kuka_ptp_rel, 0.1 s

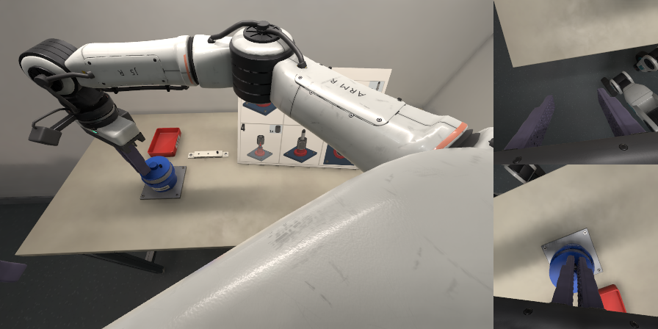R joints 94 -6 -93 57 -85 89 121, 511 68 108, 0 0 -100, 85 53 0, 7. L joints 116 70 -104 123 -77 94 24, 362 300 173, 0 0 -100, -48 -88 0, 75. Torso joints 379. Base. Head -30 53. Camera 134 -37 489, 52 -30 -80, -50 -86 0

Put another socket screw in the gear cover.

R: PTP_REL {A1 0.01, A2 0.22, A3 -0.01, A4 0.59, A5 0.00, A6 -0.05, A7 0.37}
R: GRIP(0.2)
